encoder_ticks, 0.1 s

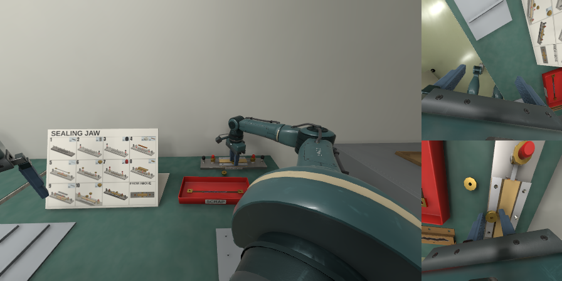R joints 27 87 -32 78 88 -85 -71, 365 -611 875, -1 0 -100, 87 -49 -1, 32. L joints 113 17 -92 79 -69 98 -117, 479 43 1088, 0 0 -100, 0 -100 0, 110. Torso joints 353. Base. Head -51 28. Camera 87 -71 1310, 55 -69 -47, -78 -63 0
2357,3039,1680,2938,3054,1080,1241,32,3333,2239,997,2947,1261,3166,720,110,353,0,0,2048,1464,2364

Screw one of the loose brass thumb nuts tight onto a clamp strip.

2353,3041,1682,2942,3051,1083,920,32,3333,2239,997,2946,1261,3166,720,110,353,0,0,2048,1465,2364
